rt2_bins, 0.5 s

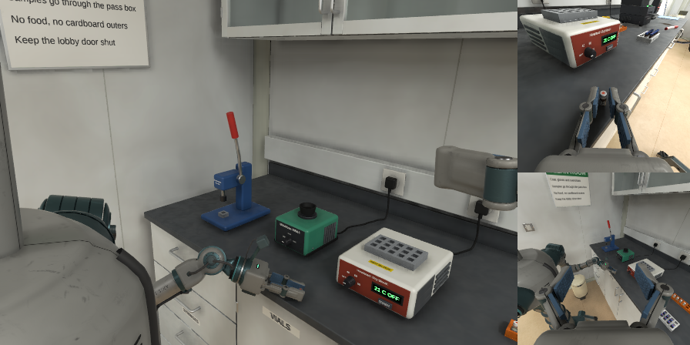R 375 -203 506, 2 99 -11, 100 -1 2, 96. L 481 292 28, 85 -43 -30, -45 -89 0, 17. Base. Camera 133 -375 573, 33 89 -31, 94 -34 1

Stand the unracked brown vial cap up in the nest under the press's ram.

0 128 128 128 128 128 128 0 128 129 137 128 128 128 255 128 128 128
